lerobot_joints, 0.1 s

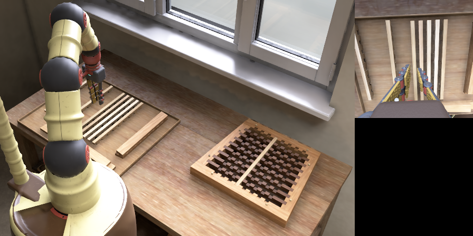R joints -39 34 33 74 0 40 40, 534 403 95, 0 -1 -100, -3 -100 1, 20. Torso joints 259. Base. Camera -485 -761 1388, 59 43 -68, 58 -81 0
{"j1.pos": -38.7, "j2.pos": 33.7, "j3.pos": 32.6, "j4.pos": 74.1, "j5.pos": -0.4, "j6.pos": 39.8, "j7.pos": 40.5, "grip.pos": 15, "t1.pos": 259.2, "forward.pos": 0.0, "left.pos": 0.0, "turn_left.pos": 0.0}

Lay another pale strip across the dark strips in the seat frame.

{"j1.pos": -38.7, "j2.pos": 35.5, "j3.pos": 33.3, "j4.pos": 73.3, "j5.pos": 0.1, "j6.pos": 37.6, "j7.pos": 40.2, "grip.pos": 15, "t1.pos": 259.2, "forward.pos": 0.1, "left.pos": -0.1, "turn_left.pos": 0.0}
